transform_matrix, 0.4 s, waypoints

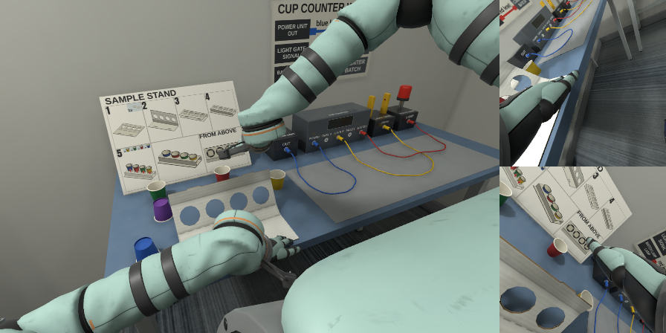R 552 -4 126, 13 -9 -99, 98 -15 14, 24, tips 46 87 63, 22 118 85, 3 129 86. L 330 32 -3, -11 -5 -99, -69 72 4, 25, tips 46 -87 62, 22 -120 81, 4 -129 86. Base. Camera 53 185 444, 80 -31 -51, -38 -93 -4
right matrix: 0.156 0.979 0.130 0.552 0.985 -0.145 -0.089 -0.004 -0.068 0.142 -0.988 0.126; gripper: 0.024; thumb: 0.046 0.087 0.063; index: 0.022 0.118 0.085; middle: 0.003 0.129 0.086
left matrix: -0.711 -0.695 -0.112 0.330 -0.694 0.718 -0.054 0.032 0.118 0.039 -0.992 -0.003; gripper: 0.025; thumb: 0.046 -0.087 0.062; index: 0.022 -0.120 0.081; middle: 0.004 -0.129 0.086
base: 0.000 0.000 0.000

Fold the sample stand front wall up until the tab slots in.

right matrix: 0.154 0.979 0.133 0.554 0.986 -0.143 -0.087 -0.007 -0.066 0.145 -0.987 0.091; thumb: 0.047 0.087 0.063; index: 0.022 0.121 0.081
left matrix: -0.708 -0.691 -0.143 0.329 -0.695 0.719 -0.030 0.033 0.124 0.078 -0.989 -0.008; gripper: 0.010; thumb: 0.047 -0.088 0.063; middle: 0.002 -0.116 0.098
